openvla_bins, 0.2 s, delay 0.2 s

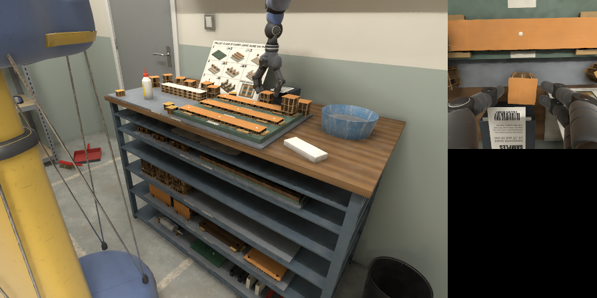R 209 -279 1205, -2 89 46, -72 -33 61, 70, tips 0 -47 177, 15 45 178, -15 45 178. Base. Camera 1267, 1 -89 -46

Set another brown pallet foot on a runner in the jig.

128 128 127 128 128 128 115 128 130 129 128 126 128 128 126 128 128 128 128
